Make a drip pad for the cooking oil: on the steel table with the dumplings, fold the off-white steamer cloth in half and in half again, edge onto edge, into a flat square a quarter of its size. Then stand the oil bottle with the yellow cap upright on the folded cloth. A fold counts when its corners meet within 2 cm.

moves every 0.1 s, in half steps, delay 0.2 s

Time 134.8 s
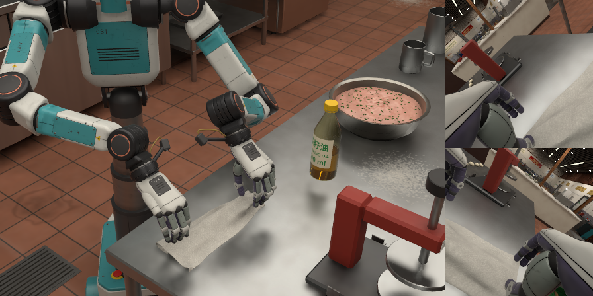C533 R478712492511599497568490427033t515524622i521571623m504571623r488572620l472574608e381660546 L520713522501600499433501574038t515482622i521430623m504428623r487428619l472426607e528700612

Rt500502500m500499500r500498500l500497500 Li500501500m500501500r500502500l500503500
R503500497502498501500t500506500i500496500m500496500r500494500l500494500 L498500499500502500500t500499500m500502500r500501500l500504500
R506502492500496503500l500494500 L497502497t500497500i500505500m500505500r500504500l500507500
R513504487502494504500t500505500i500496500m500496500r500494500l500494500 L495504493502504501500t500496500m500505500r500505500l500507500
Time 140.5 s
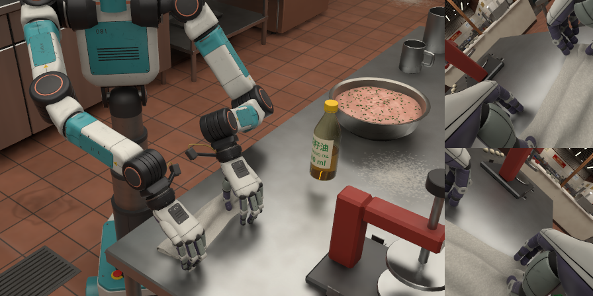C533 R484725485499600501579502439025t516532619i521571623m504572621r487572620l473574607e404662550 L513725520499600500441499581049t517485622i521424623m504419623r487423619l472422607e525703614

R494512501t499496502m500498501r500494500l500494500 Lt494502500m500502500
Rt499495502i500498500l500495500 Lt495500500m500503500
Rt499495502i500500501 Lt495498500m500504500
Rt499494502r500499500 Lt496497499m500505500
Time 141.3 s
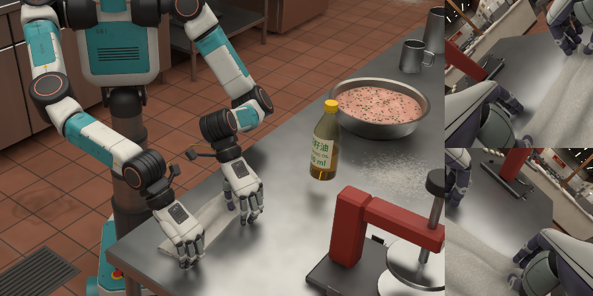C533 R484725485499600501579501439020t516532620i521567623m504567622r487564620l472566607e404662550 L513725520500600500441500581044t513481620i521424623m504420623r487423619l472422607e525703614

Rm499500501r500499500 Lt500499501m500508500
hold
Rm500501501 Lt501501501
Rt499495501i500502500m500503501r500503500l500502500 Lm500506500
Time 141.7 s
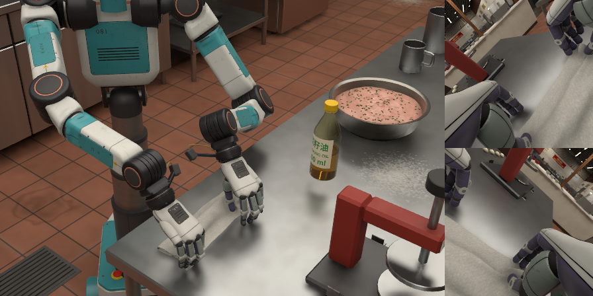C533 R484724485499600501579501439020t516532620i521567623m504566622r487563620l472565607e404662550 L513725520500600499441500581040t513478620i521424623m504423623r487423619l472422607e525703614

R498514499500500500500i500501500r500505500l500505500 Lt501502501
R500512497t499493502i500503500m500505501r500508500l501506500 Lt501503501m500504499
R500512497501500498500t500496502i500501500m500503501r500503500l500504500
R500512497500500497500t500496502r500501500 Lt501504501
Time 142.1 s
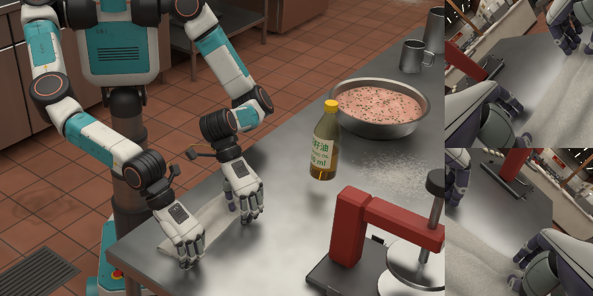C533 R485724485499600500579501439021t515531620i521568623m504566622r487566620l472568608e404662550 L513725520500600500441500581038t514478621i521424623m504426623r487423619l472422607e525703614

R498512499498500499500t500499501i500497500m500499501r500497500l500498500 Lm500501500
Rt500502500m500499500r500495500l500496500 Lt501505502m500499500
R500512497t501510498i500494499m500497499r500495500l500495500 Lt502506502
R501512496t501517495i499491498m500496498r500496500l500496500 Lt502507502m501498501
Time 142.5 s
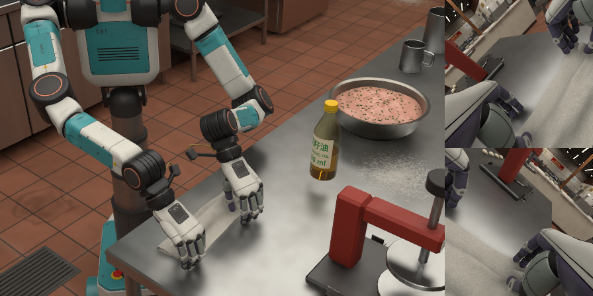C533 R485724484500600500580499439024t515529621i521568623m504568623r487567620l472569608e404662550 L513725520499600501441499581036t514477621i521424623m504428622r487423619l472422607e525703614

Rt501515495i499491498m500496499l500497500 Lm501497501
R501510498m500497500r500498500l500498500 Lt502508502
R500508497t500504498i500496499m500498500r500498500l500498500 Lt502508502m500496501
Rt500504499i500496499m500499500r500498500l500498500 Lt502509502m500495501
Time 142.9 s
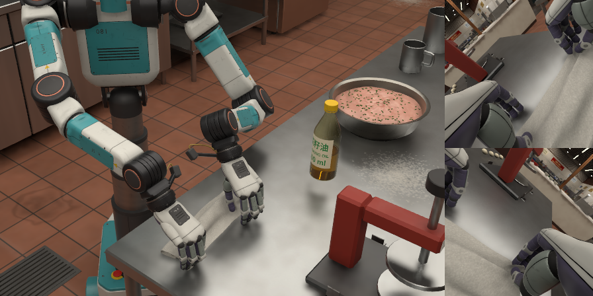C533 R485725484500600499580499439002t516544617i520559621m504562621r487563620l472564608e405663550 L513725520499600501441499581037t515478621i521424623m505427622r487423619l472422607e525703614

R498508499m500499500r500498500l500498500 Lm499495501
Rl500498500
Rt500505498i500496499m500499500r500498500 Lt501508502m499496501
R498510499i500495499l500499500
Rm500499500
Rl500499500
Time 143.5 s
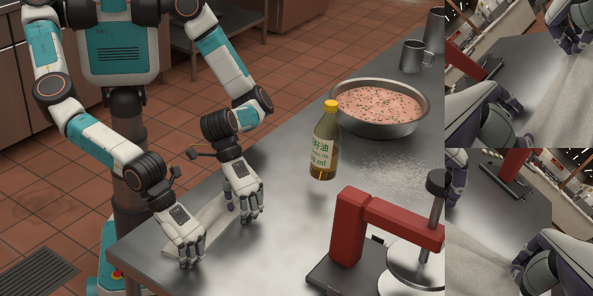C533 R486725484501600499580499439000t516544617i521558621m504560620r488559620l472561608e405663550 L513725520499600501441499581041t516480622i521424623m504424623r487423619l472422607e525703614

R498508499m500498501r500499500 Lt500507501
Rt501506498
Ri500495499
Rt501507498m500499500r500499500l500499500
Ri500494499m500498500l500498500
R497508500t500509497i500492498m500497500r500497500l500497500 Lt499506501m500498500
R497504500
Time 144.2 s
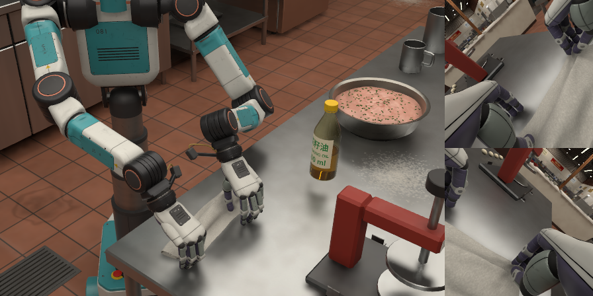C533 R486725483501600499580499439000t517544618i521558622m504558621r488558620l472560608e405663550 L513725520499600501441499581042t516481622i521424623m504424623r487423619l472422607e525703614

R497498500m500497500l501498500
R498490499t500509496i499491497m500496499r500498500 Lm501498500
R498480499t500510496l500499500
R500472500l500499500 Lm501499501
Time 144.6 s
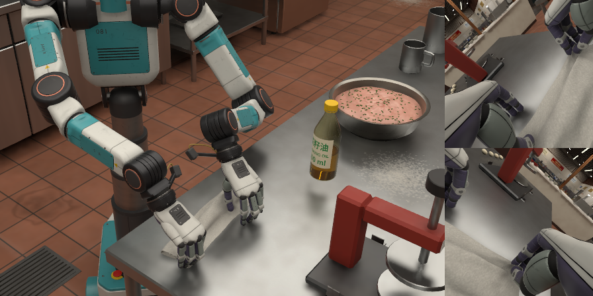C533 R485724484500600499580499439000t517545619i521558622m504558622r488555620l472557608e405662550 L513725520499600501441498581043t516481622i521424623m504423623r487423619l472422607e525703614

R501472498 Lt499505501
R501474498
R500476500 Lm499500500
R500482500 Lt499504501
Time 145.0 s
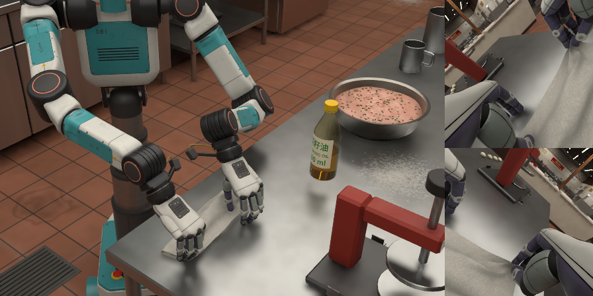C533 R485719483500600500580499439000t517546618i521559622m504558622r488553620l472556607e403660549 L513725520499600501441498581043t515482622i521424623m505422623r487423619l472422607e525703614

R500490500 Lm499501500
R502494501 Lm500501500
R501498498 Lt499504501
R501500498 Lt499503501
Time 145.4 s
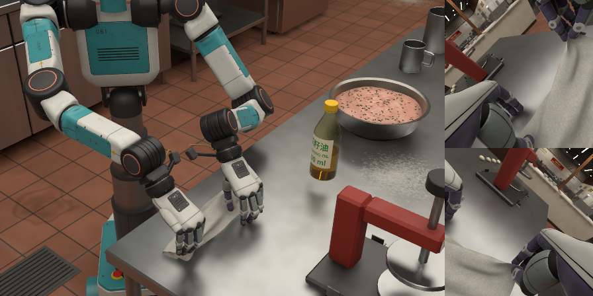C533 R485715484500600500579500439000t517546618i521559622m504557622r488553620l472556607e402658548 L513725520499600501441499581043t515482622i521424623m504422623r487423619l472422607e525703614

Lm500502500
hold
Li500499500l500499500
L499512504t499507501i500496500m500497500r500496500l500496499
R502498501 L499506504t499508501
R503492503 L500494503t499509500m500496500
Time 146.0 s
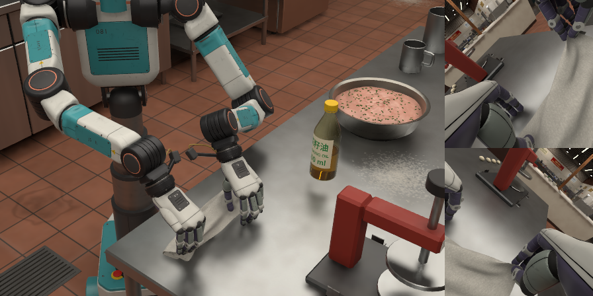C533 R485715483500600500579500439000t517546618i521559622m504557622r488553620l472556607e402658548 L513725520499600501441499581043t515482622i521424623m504423623r487423619l472422607e525703614

R503486503 L502478504
R506480505 L504466508498498499500t500503500m500499500
R508472509e497478495 L507462514498494499500t500497500
R509464511e495466491 L512464520500492500500t501495500
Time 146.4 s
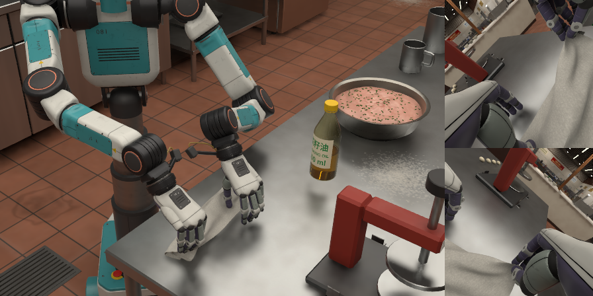C533 R486713484500600500579500439000t517546618i521559622m504557622r488553620l472556607e402658548 L513723520499600502441498581054t514489622i521420623m504420623r487419619l472418606e526702613

R511458512e496466492 L514468527501488498500
R511456512 L514472530501488498500
R511456512 L515472528498488499500
R511464509 L514476524500490500500
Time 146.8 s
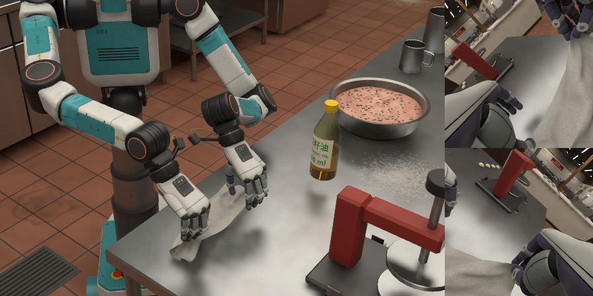C533 R488706486500600500580500439000t517546618i521559622m504557622r488553620l472556607e401652546 L515715525500600501436499577051t515486622i521420623m504419623r487419619l472418606e527701614

R508474506 L509484518501494498500
R503486503 L504492508
L500496503500498500500
L500498500
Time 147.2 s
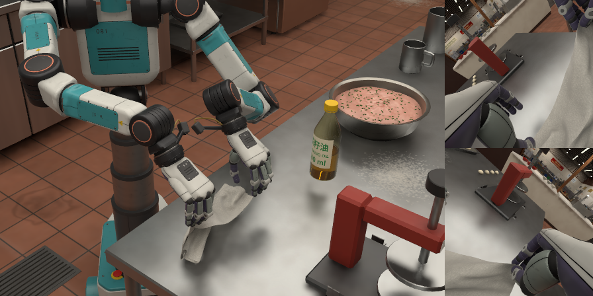C533 R491698488500600500579500439000t517546618i521559622m504557622r488553620l472556607e401648546 L518710530500600501431500572050t515485622i521420623m504419623r487419619l472418606e529700615

hold
hold
hold
R502492504500502500500 L502496504498504499500t500502500i500497500m500498500r500498500l500498499
R504480508498502499500 L505492507497508497500
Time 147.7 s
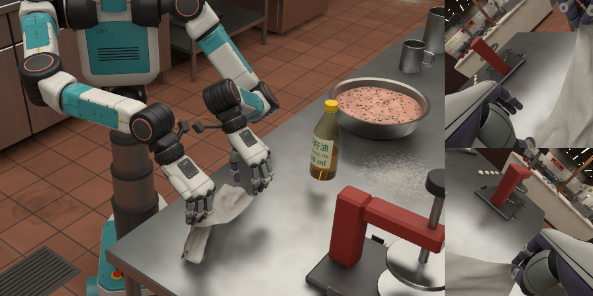C533 R491698488500600500579500439000t517546618i521559622m504557622r488553620l472556607e401647546 L518709530500600501430500572050t515485622i521420623m504419623r487419619l472418606e529700615

R507462514497502497500 L508488512495514496500t500502500
R510450519498504496500 L512484517493522496500
R514438524498506496500 L518478523490526494500
R517428527497506497500e493456496 L519476524488530493500
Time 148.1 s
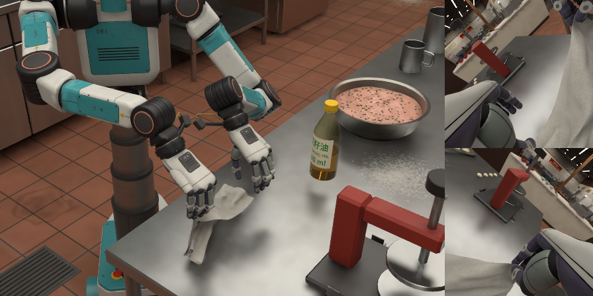C533 R492693489501600499579498438000t517546618i521559622m504557622r488553620l472556607e400645545 L519708531502600499435502576054t515487622i521418623m504418623r487418619l472416606e531699618

R515426528497506497500 L519474524487532494500
R515426526498506496500 L519474524488530495500
R515428523498506496500 L519476521488530495500
R513432519497506497500 L520478519488530495500
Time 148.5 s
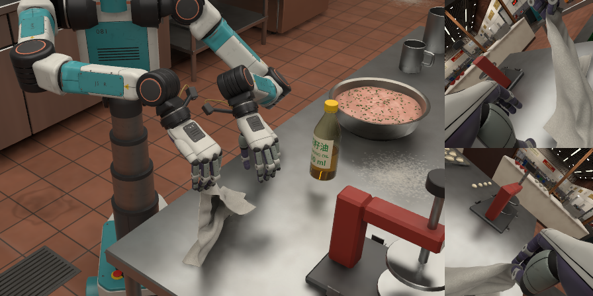C533 R495678495504600496576495435000t517546618i521559622m504557622r488553620l472556607e398637544 L524703536505599489454512588054t515487622i521418623m504418623r487418619l472416606e539695631

R513436516497506497500e503454505 L522480518488530495500
R511438515497504497500e503442505 L523482516488530498500
R511438512495504496500e505452507 L523482516487530500500
R511440512498506496500e506464508 L521482515488530498500
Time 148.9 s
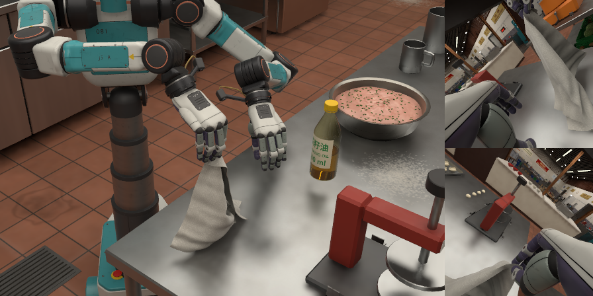C533 R498663499506600494572491431000t517546618i521559622m504557622r488553620l472556607e399628544 L528698540505598479476522595054t515487622i521418623m504418623r487418619l472416606e545688645

R509444511498506496500e508456509 L521482512488526498500
R506452508497504497500e504454511 L518486510490522499500
R503466505497504497500e505470507 L512490507493516499500
R502480504e502484504 L509494505496510499500
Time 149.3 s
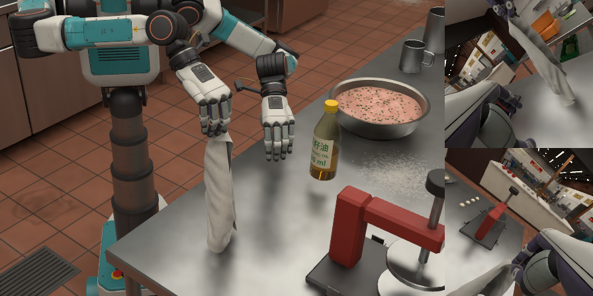C533 R501650501509599491569488429000t517546618i521559622m504557622r488553620l472556607e401618546 L533694542500595469498531595054t515487622i521418623m504418623r487418619l472416606e547684656

R502492501e503492503
Re503502500
hold
R499500502
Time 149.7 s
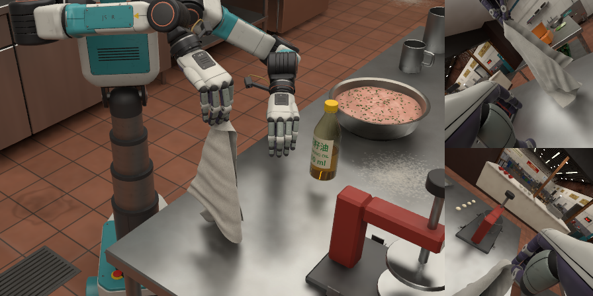C533 R501645502510599490568486428000t517546618i521559622m504557622r488553620l472556607e401613548 L535693543498594466507534594054t515487622i521418623m504418623r487418619l472416606e547682659

hold
hold
hold
hold
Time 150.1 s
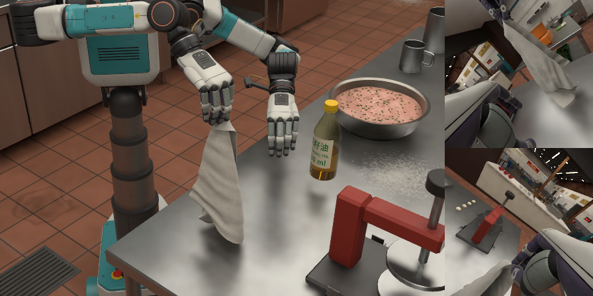C533 R502645502510599490568486428000t517546618i521559622m504557622r488553620l472556607e401614547 L535693543498594466506534594054t515487622i521418623m504418623r487418619l472416606e547682659

hold
hold
hold
hold
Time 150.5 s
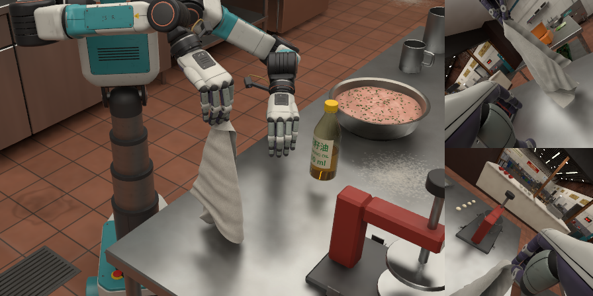C533 R501645502510599490568486428000t517546618i521559622m504557622r488553620l472556607e401614547 L535693543498594466506534594054t515487622i521418623m504418623r487418619l472416606e547682659

hold
hold
hold
hold
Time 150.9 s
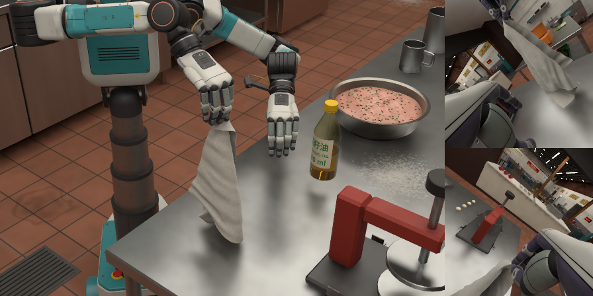C533 R501645502510599490568486428000t517546618i521559622m504557622r488553620l472556607e401614547 L535693543498594466506534594054t515487622i521418623m504418623r487418619l472416606e547682659

hold
hold
hold
hold
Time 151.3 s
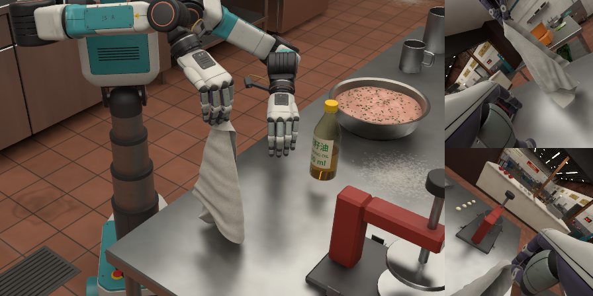C533 R501645502510599490568486428000t517546618i521559622m504557622r488553620l472556607e401614547 L535693543498594466506534594054t515487622i521418623m504418623r487418619l472416606e547682659

hold
hold
hold
hold
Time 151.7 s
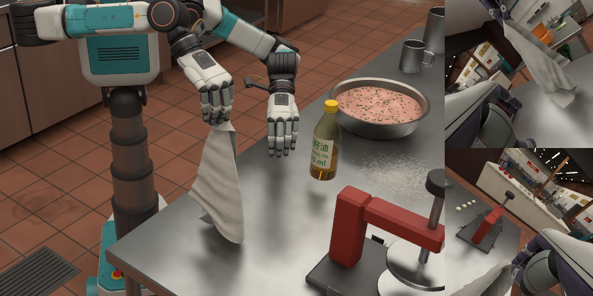C533 R501645502510599490568486428000t517546618i521559622m504557622r488553620l472556607e401614547 L535693543498594466506534594054t515487622i521418623m504418623r487418619l472416606e547682659

hold
hold
hold
hold
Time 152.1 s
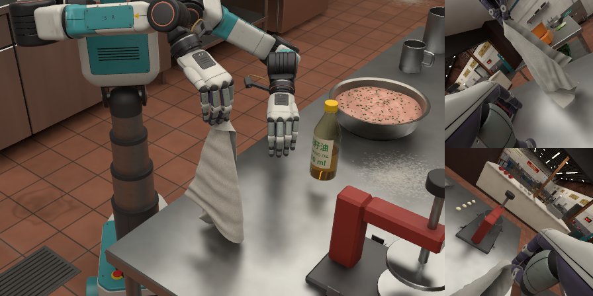C533 R501645502510599490568486428000t517546618i521559622m504557622r488553620l472556607e401614547 L535693543498594466506534594054t515487622i521418623m504418623r487418619l472416606e547682659

hold
hold
hold
hold
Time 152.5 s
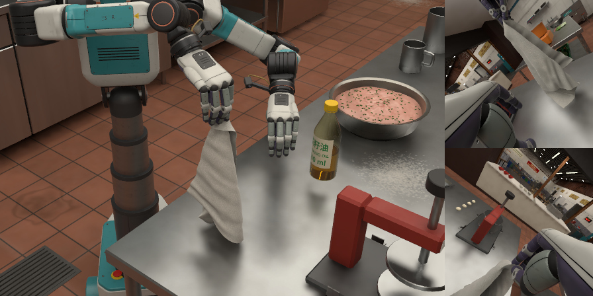C533 R501645502510599490568486428000t517546618i521559622m504557622r488553620l472556607e401614547 L535693543498594466506534594054t515487622i521418623m504418623r487418619l472416606e547682659

hold
hold
hold
hold
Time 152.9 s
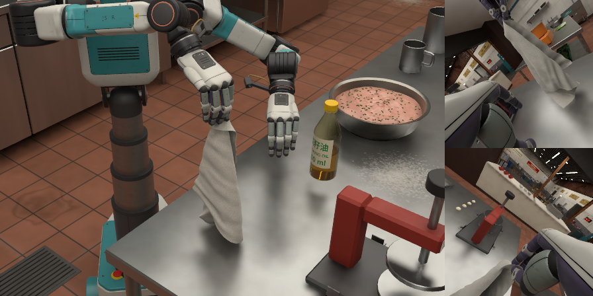C533 R501645502510599490568486428000t517546618i521559622m504557622r488553620l472556607e401614547 L535693543498594466506534594054t515487622i521418623m504418623r487418619l472416606e547682659

hold
hold
hold
hold
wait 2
